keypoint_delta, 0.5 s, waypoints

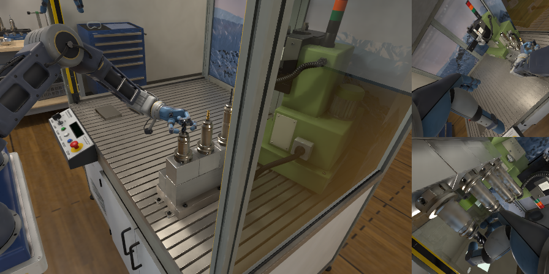R -34 425 698, 39 10 -92, 92 -3 39, 22, tips 14 15 91, 14 63 92, 6 36 60, -8 34 54. L -414 117 839, 0 100 0, -80 0 -60, 81, tips 13 10 103, 18 -89 104, 3 -89 105, -11 -90 102. Camera 755, 4 54 84, 100 -7 0

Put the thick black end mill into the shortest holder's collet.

R476478560476501490522500509t499484512i498516511m499500501r500500502 L500500500500500500500500500
